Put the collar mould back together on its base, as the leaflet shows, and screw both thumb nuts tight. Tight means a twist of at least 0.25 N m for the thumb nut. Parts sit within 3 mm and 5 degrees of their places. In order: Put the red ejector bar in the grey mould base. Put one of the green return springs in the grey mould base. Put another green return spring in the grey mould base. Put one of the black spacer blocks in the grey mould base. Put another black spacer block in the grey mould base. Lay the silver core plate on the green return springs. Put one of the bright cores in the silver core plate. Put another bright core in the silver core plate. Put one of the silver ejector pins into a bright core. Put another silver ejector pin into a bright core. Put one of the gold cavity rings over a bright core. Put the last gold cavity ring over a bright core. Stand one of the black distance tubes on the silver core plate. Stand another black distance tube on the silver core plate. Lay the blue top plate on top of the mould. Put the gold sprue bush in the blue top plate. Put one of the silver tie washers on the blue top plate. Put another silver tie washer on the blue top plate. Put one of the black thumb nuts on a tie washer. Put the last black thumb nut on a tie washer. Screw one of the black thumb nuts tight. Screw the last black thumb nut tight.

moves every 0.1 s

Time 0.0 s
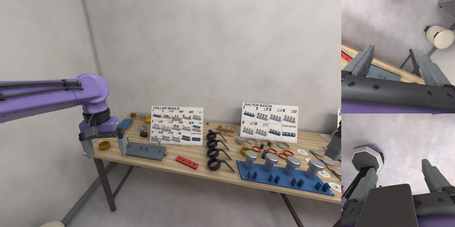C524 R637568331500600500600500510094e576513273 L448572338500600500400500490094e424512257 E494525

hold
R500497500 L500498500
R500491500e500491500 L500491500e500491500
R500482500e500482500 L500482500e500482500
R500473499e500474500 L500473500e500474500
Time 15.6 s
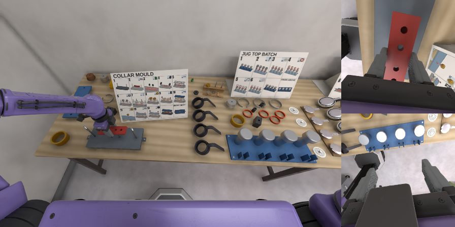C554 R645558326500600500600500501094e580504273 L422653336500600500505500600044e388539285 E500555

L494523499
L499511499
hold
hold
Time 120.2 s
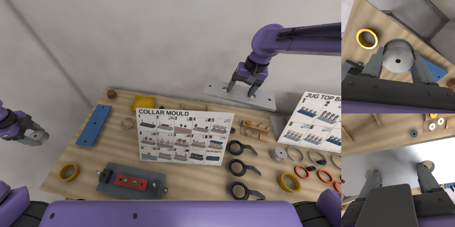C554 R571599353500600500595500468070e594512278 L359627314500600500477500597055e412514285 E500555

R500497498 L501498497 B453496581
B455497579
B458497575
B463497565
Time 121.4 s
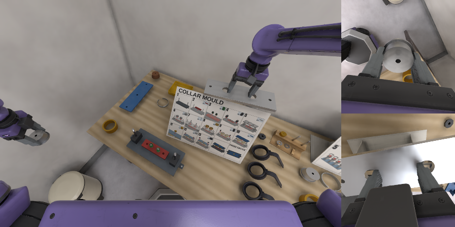C554 R571599353500600500595500468070e591512277 L359627314500600500477500597055e410514280 E500555

L499498497
hold
hold
hold
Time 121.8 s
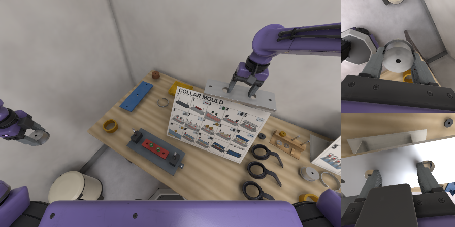C554 R571599353500600500595500468070e592512278 L359626314500600500477500597055e410514281 E500555

hold
hold
hold
Re511507500
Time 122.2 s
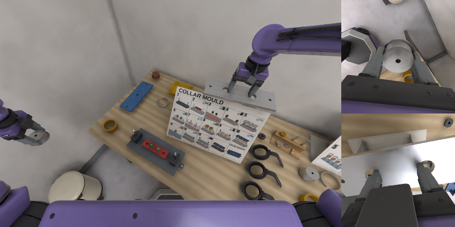C554 R571599353500600500595500468070e592512278 L359626315500600500477500597055e410514281 E500555

Re524516501
Re535525502
Re538529503
Re536532504
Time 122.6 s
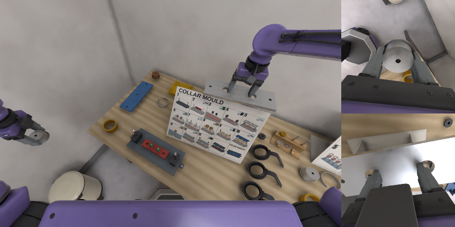C554 R571599353500600500595500468070e600518279 L359626314500600500477500597055e410514281 E500555

Re533535504
Re529536504
R493495497e519526503
R485491493500501501500e507510502
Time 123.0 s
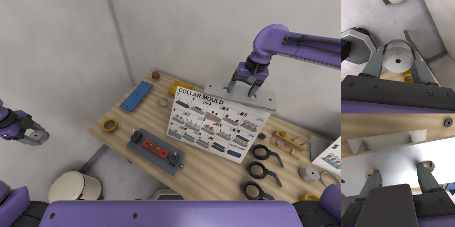C554 R570599353500600500595500468070e610529280 L359626314500600500477500597055e410514281 E500555

R470492487500502501500e495496503
R456496482500502500500e487488505
R444503478500503500500e481486509
R438508476500503500500e476485512
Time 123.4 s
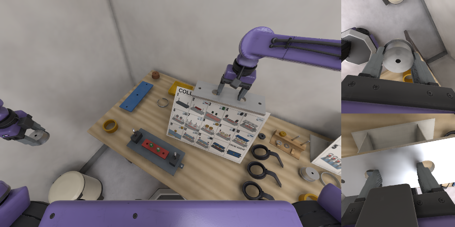C554 R557599348500600500594500465070e608527282 L359626315500600500477500597055e410514281 E500555

R437512475500503500500e472486514
R437513475500503500500e468486516
R440514475e467488516
R444513477500503501500e466490516
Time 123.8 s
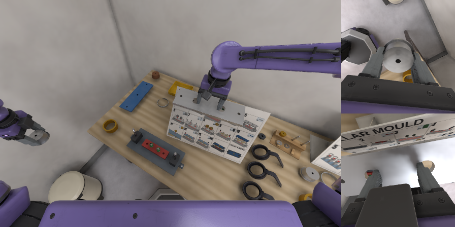C554 R536604340501600500592500461070e598523287 L359626314500600500477500597055e410514281 E500555

R451512479e468492514
R457510482500502501500e470494512
R457511482500502500500e468495513
R453513481500503500500
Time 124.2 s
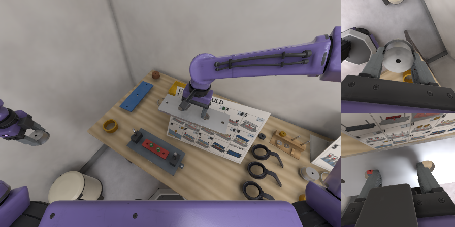C554 R521609334500600500591500458070e587520291 L359626314500600500477500597055e410514281 E500555

R447516479500503500500
R442519478500503501500e451500515
R440522477500503501500e447504514
R440524476500503501500e445507513
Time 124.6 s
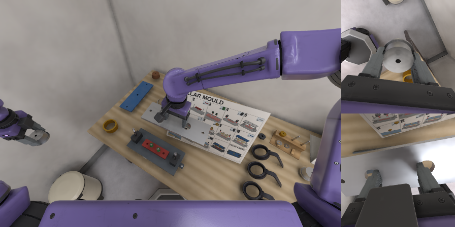C554 R502616327500600500589500455070e572520296 L359627315500600500477500597055e410514281 E500555

R442527477500503500500e443510511
R445530477500503500500e443514510
R452534480500503501500e448518508
R461536484501503501500e455520507
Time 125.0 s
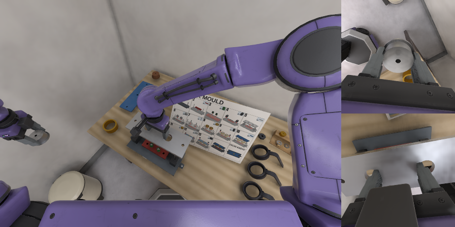C554 R486626320501600500588499452070e553524300 L359627315500600500477500597055e410514281 E500555

R475534490
R487529495
R496519498
hold
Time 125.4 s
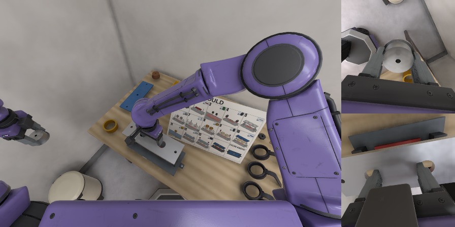C554 R479637317500600500587500450070e543530301 L359627314500600500477500597055e410514281 E500555

hold
R501498500
hold
hold
R501497500500501500500
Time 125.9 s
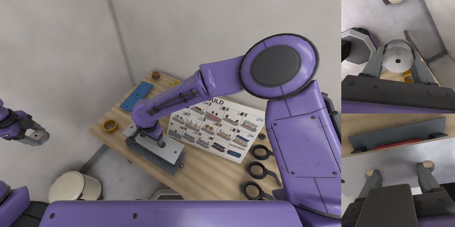C554 R479638317500600500587500450070e543530302 L359627315500600500477500597055e410514281 E500555

hold
R501497500
R501497501
R501499501
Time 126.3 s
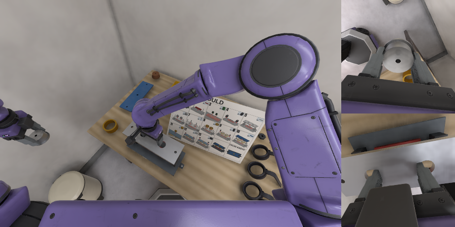C554 R479638318500600500586500450070e543530301 L359627315500600500477500597055e410514281 E500555

R501501501
R501503500
R501504500
R500504499
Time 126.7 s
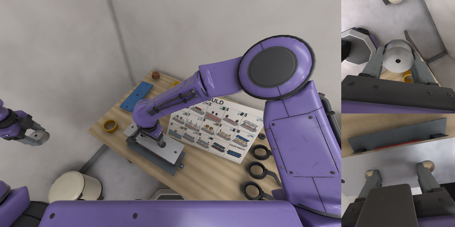C554 R479639318500600500586500450070e543531302 L359627314500600500477500597055e410514281 E500555

R500504499
R501503499
hold
hold
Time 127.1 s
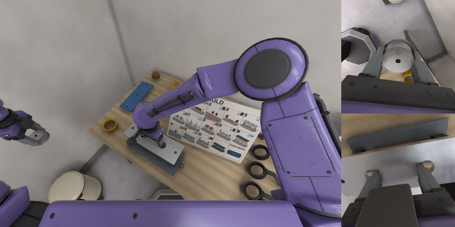C554 R479641318500600500586500450070e542532302 L359627315500600500477500597055e410514281 E500555

hold
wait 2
R500506499
R500515499
R500526499e491517506
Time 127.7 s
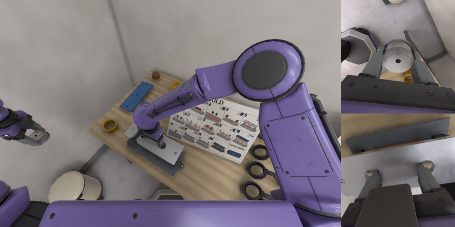C554 R479643318500600500586500450070e541533303 L359627315500600500477500597055e410514281 E500555

R500530500e491521508
R501531499e494525510
R501529499e498526511
R501522499
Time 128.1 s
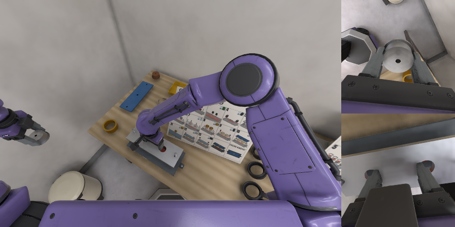C554 R479653318500600500586500450070e538541306 L359627315500600500477500597055e410514281 E500555

R501515499
R500506500
R500501499
hold
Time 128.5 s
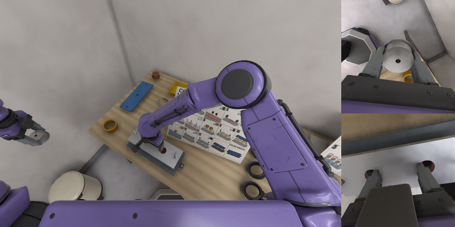C554 R479659318500600500586500450070e538544307 L359626315500600500477500597055e410514281 E500555

hold
hold
R501501499500500500516 L512497501
R501500499 L525496504
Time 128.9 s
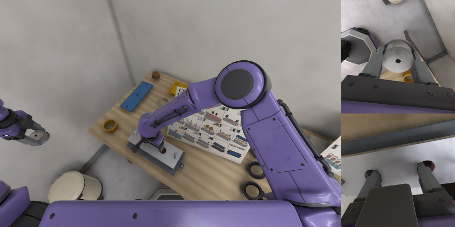C554 R479658318500600500586500450086e538544307 L359627315500600500477500597055e410514281 E500555

R501493499 L542494508
R502483500 L555492510
R505474501 L564491511e543485499
R510470502 L568491511e546486498
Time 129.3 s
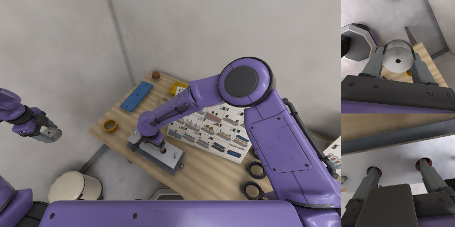C554 R480654318500600500586500450086e539541306 L375625318500600500477500597055e421509281 E500555

R524467504 L570492510e547488496
R538467506 L570493510e546490493
R553468509 L571494509e545492492
R561471509e558476493 L572495508e545494490
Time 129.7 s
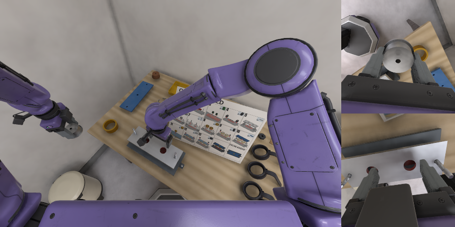C554 R488645320500600501586501450086e551532305 L395623321500600500477500597055e437506280 E500555

R566474510e562479490 L572497506e543496489
R567477509499500499486e563483487 L572498505e542498488
R568479509e562486483 L571501504e534498487
R568480508e562489479 L571503504e523497487
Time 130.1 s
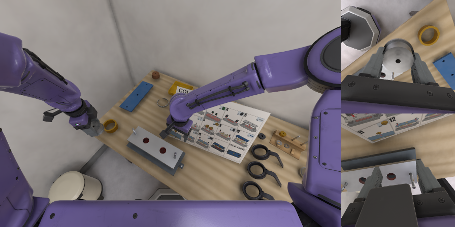C554 R511635324500600500586501450072e571526301 L421622324499600500477500597055e451505276 E500555

R569481507e562492474 L571506502e511497489
R569482506e561495470 L571508501e505498494
R570483505e560498466 L570513500e503502501
R570483503e558502462 L568519500e504506509
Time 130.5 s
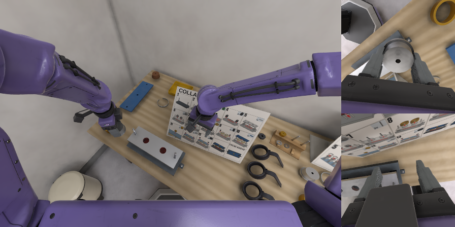C554 R534629326500600500586501450072e592524292 L444625324499600500477500597055e455504273 E500555

R571484502 L564528500e504512520
R571484500 L557536500e506519528
R571485498 L544542500e506524533
R569485496 L531544500e509527533
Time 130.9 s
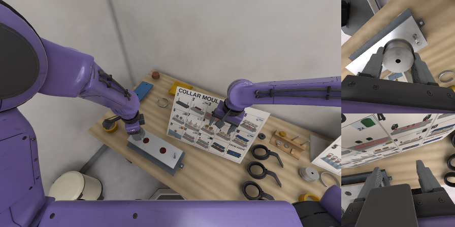C554 R557623327499600500586501450072e611527277 L463636324499600500478500597055e457510281 E500555

R563487494 L517539500e508525528
R556488493 L508531500e507520521
R550490492 L502518500e503513512
R544491492499500499500e525528464 L500508500e501506506
